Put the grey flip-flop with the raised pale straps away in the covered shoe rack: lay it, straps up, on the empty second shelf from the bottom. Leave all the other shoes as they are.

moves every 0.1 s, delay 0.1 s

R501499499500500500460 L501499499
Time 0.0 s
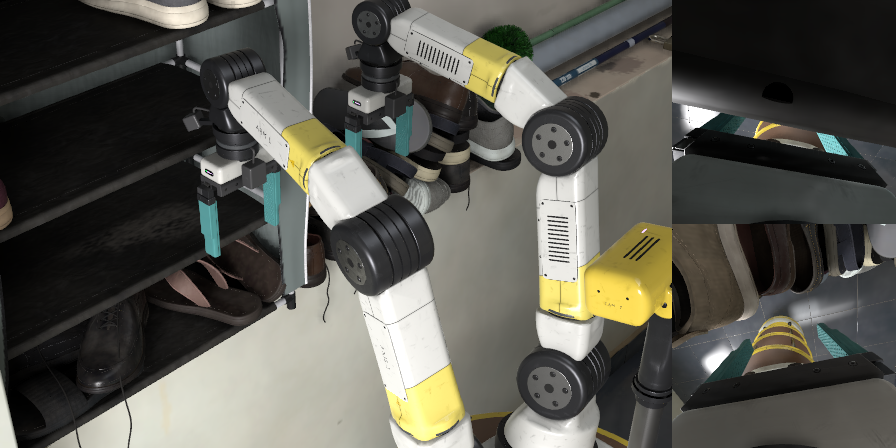C533 R519736656500600500570500571110e586695606 L464737601500600500570500571110e515695534

R503498500500500501460 L500499497
R506497502501500502460 L499498494
R512494507501500503500 L498496488
R518491513502500505460 L497495481
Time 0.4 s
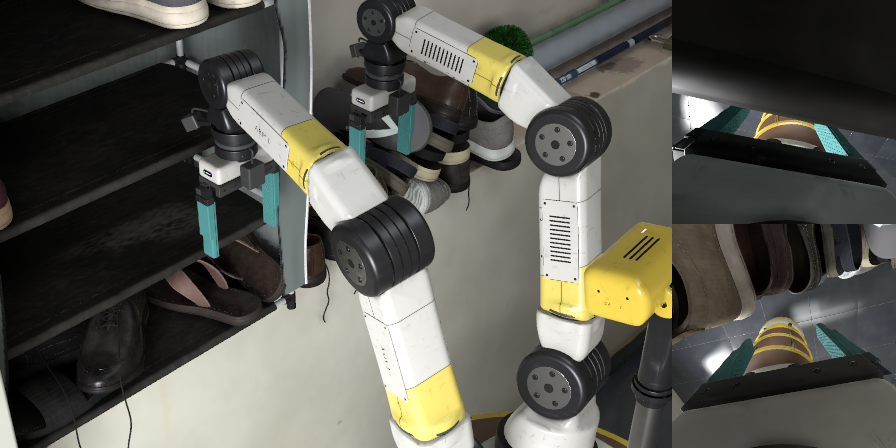C533 R520736657498600501570501571096e587694605 L464736599500600500570500571110e516695534

R521488520503500507460 L495493474
R521486526504500508468 L494491469
R518486532505501509500 L492491467
R513488536505502510500 L492491468
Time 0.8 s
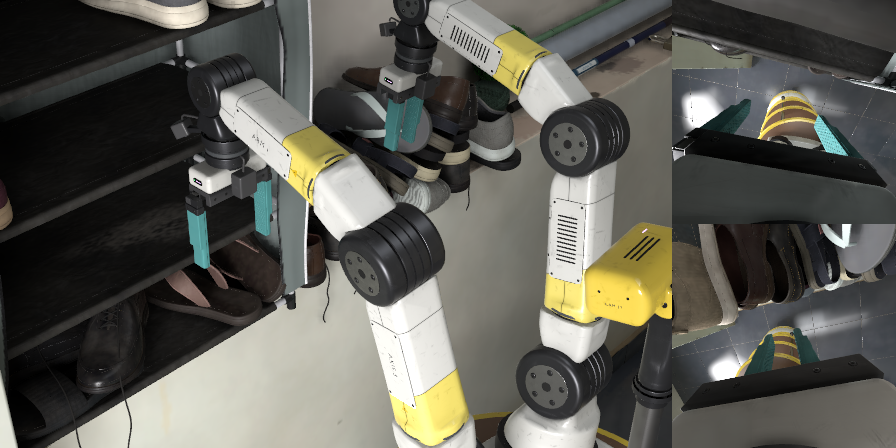C533 R528730668487599505570506571034e593694603 L461733587500600500570500571110e518694528

R507489540505502510500 L492491468
R502490542506502510500 L492491467
R498492543506503510500 L492491467
R496492544506503510500 L493491467
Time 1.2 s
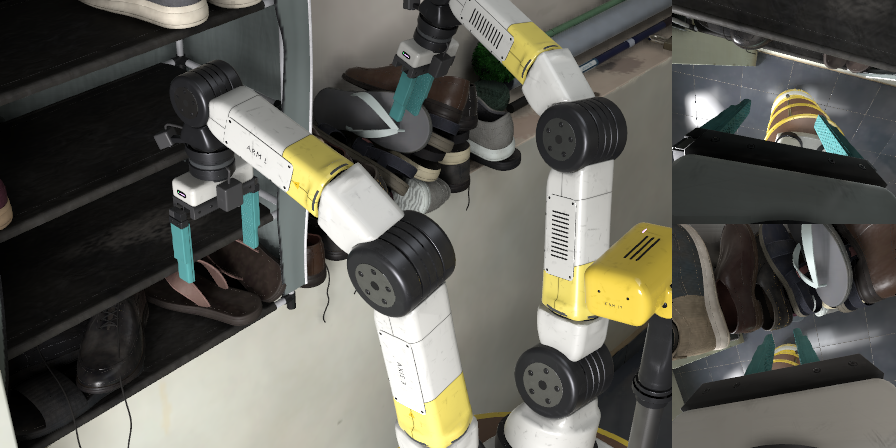C533 R530726686472595513571511570034e592695607 L457729573500600500570500571110e521694522

R494494545506502510500 L493491467
R493496544506502510500 L492491467
R493499541505503509500 L492492467
R493503538505502508500 L493491467
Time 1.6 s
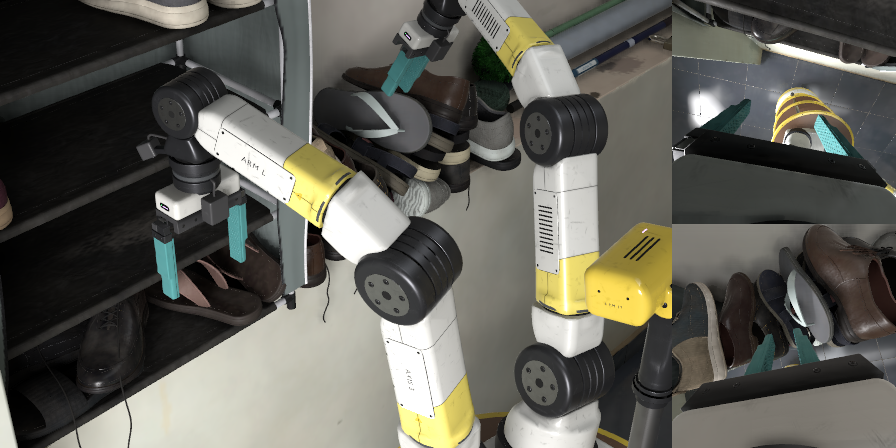C533 R527724706459589521571517568034e588698616 L454725559500600500570500571110e523693519

R492505531504501507500 L493491469
R493506522503501505500 L494493473
R494506514502501503500 L496495480
R496505507 L498496487
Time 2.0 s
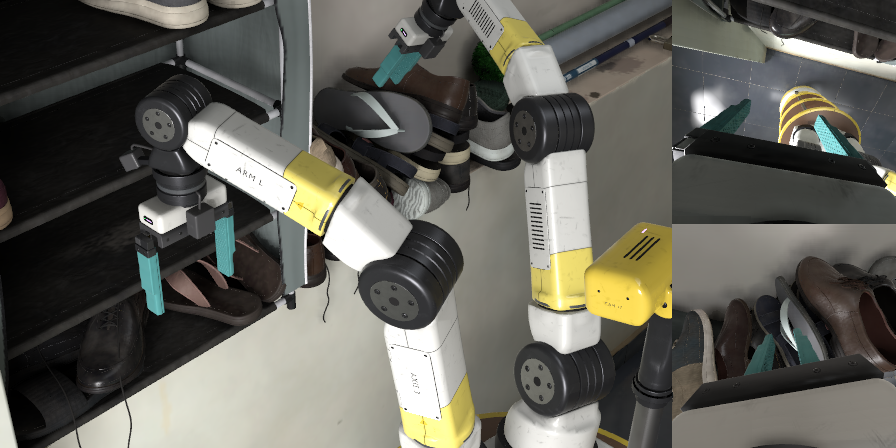C533 R523726719452584525571520568034e585701624 L451722546500600500570500571110e524694517

R499503502 L499498493
hold
hold
R501499499 L501500499
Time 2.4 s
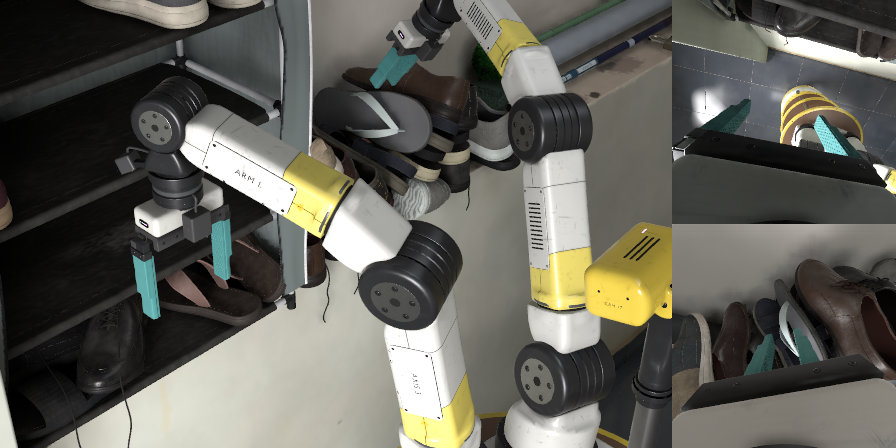C533 R522728720452584526571520568034e584701625 L450721544500600500570500571110e524694516

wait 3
R502499498 L502499498
hold
R501499498
hold
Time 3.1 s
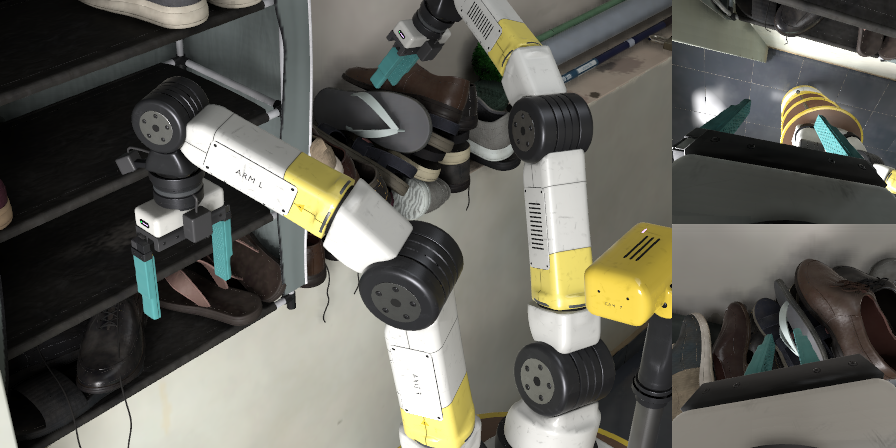C533 R522728720452584526571520568034e584701625 L451721544500600500570500571110e524694516

hold
R499503500
R497507501
R494514503
R491519505
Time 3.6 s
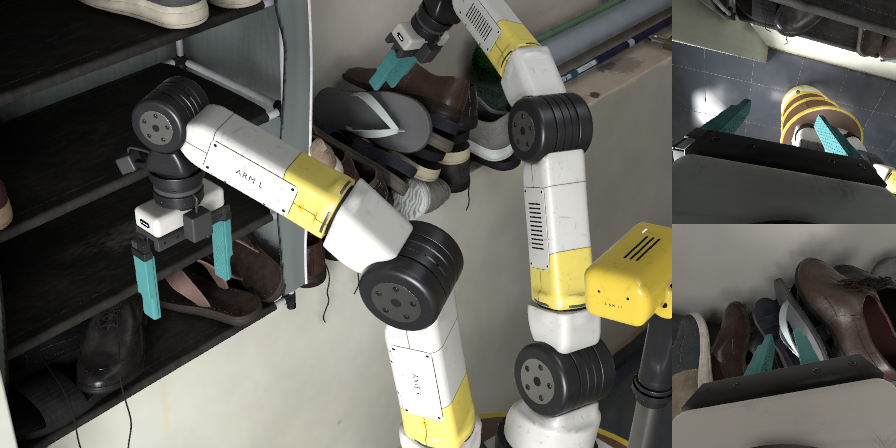C533 R521729720452584526571520568034e584701625 L451721544500600500570500571110e524694516

R489521505
R490519504
R492516504
R493513503
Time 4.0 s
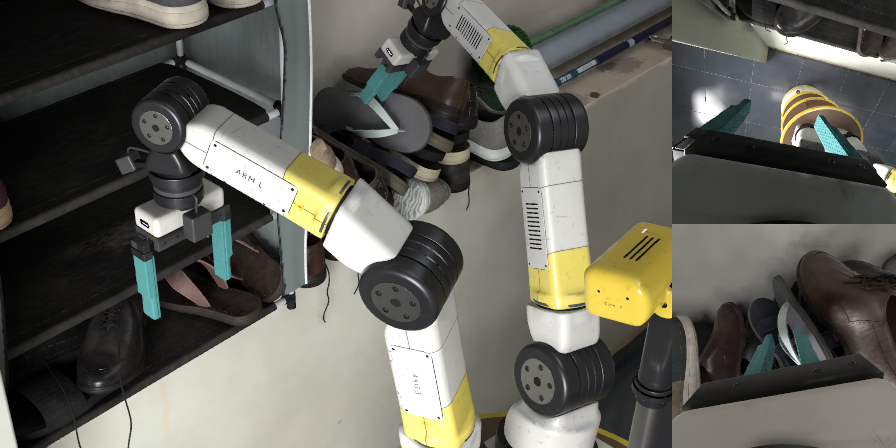C533 R517738723452584526571520568034e583702626 L451721544500600500570500571110e524694516

R495508502
R498504500
hold
hold
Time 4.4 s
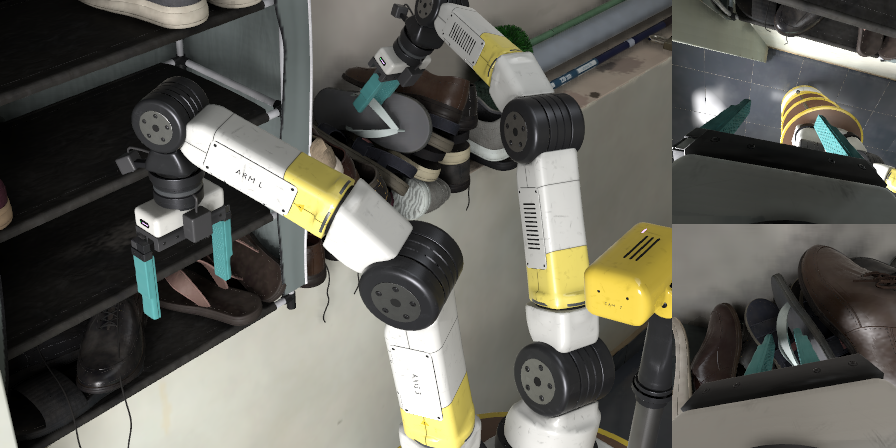C533 R514743724452584526571520568034e582703627 L451721544500600500570500571110e524694516

hold
R501499500500500500466
hold
hold
hold
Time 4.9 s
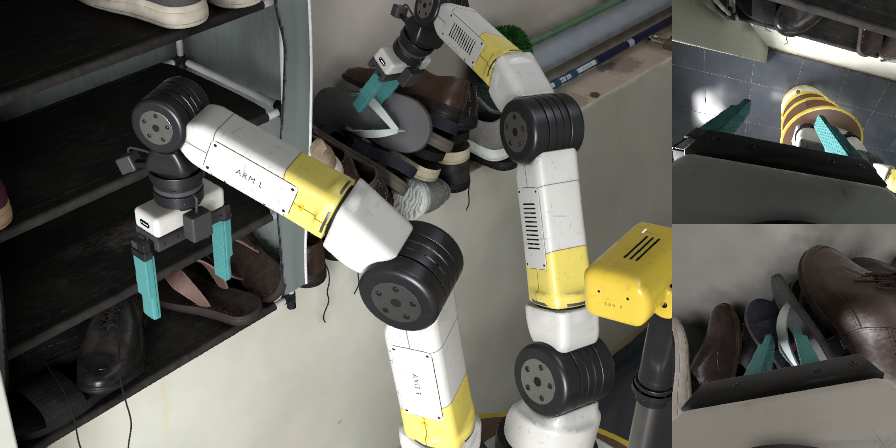C533 R514743724452584526571520568034e581703627 L451721544500600500570500571110e524694516

hold
hold
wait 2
R501497498
R502494497
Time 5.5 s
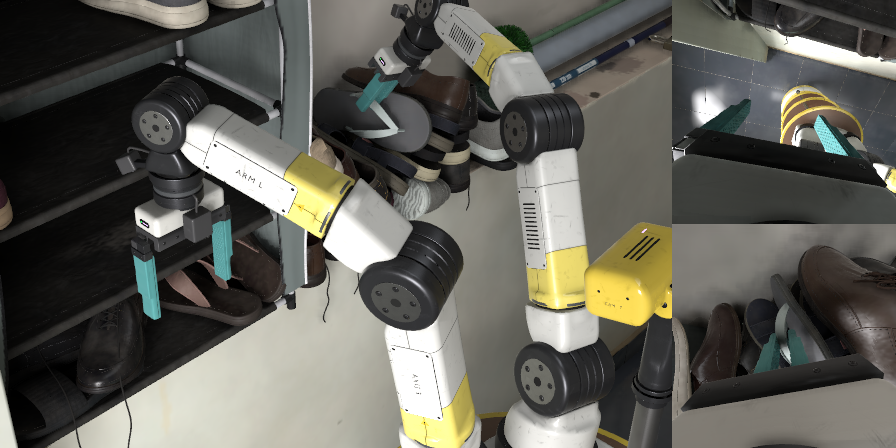C533 R514743724452584526571520568017e581703627 L451721544500600500570500571110e524694516

R503489495
R504484494
R506477491
R508472487500500501500
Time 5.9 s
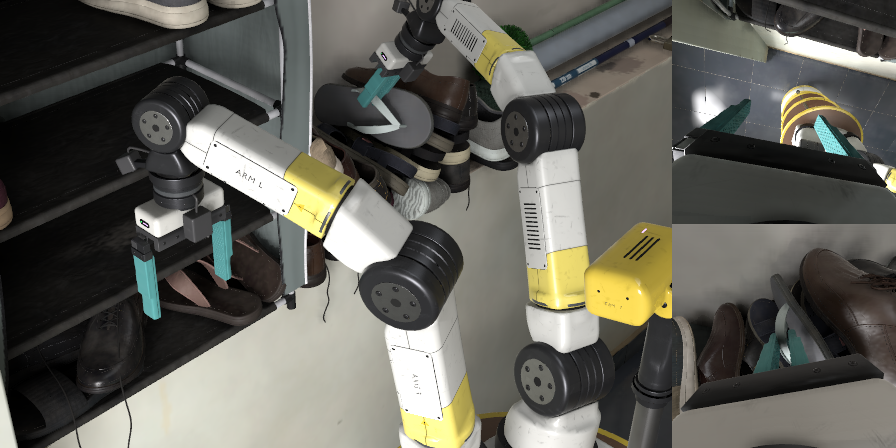C533 R515738723452584526571520568017e582702626 L451721544500600500570500571110e524694516

R511471480499501502500
R514473475498502502500
R515477473498502501500
R513483475498502501500
